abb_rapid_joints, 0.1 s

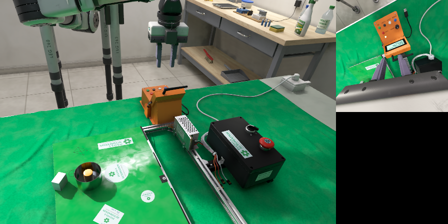R joints 30 106 -74 104 -70 101 -92, 656 195 980, 0 0 -100, 17 99 0, 33. Torso joints 530. Camera 1271 -94 1279, -72 37 -59, 40 91 9
MoveAbsJ [30.3,106.5,-73.6,104.2,-69.7,100.8,-91.9], vmax, fine, tool0;
g_MoveTo 33.1;
Set_torso [530.4];

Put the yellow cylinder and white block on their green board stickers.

MoveAbsJ [35.4,104.8,-74.7,103.5,-71.7,101.1,-94.3], vmax, fine, tool0;
Set_torso [531.7];
